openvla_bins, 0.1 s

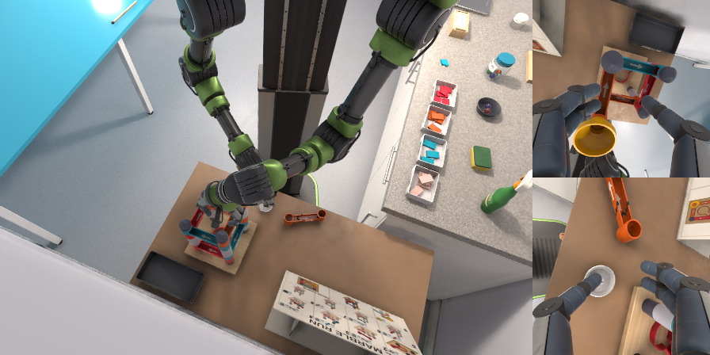R 13 77 1266, 30 78 55, -1 58 -82, 49, tips 0 -34 146, 12 32 147, -12 32 146. L -129 107 936, -15 50 85, -96 -26 -1, 51, tips 0 34 145, 12 -33 146, -12 -33 147. Base. Camera 2065, 3 -45 -89

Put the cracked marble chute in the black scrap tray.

144 134 128 138 114 135 98 128 128 128 128 128 128 128 128 128 118 124 108 128 117 122 104 128 128 128 128 128 128 128 128 128 128 128 128
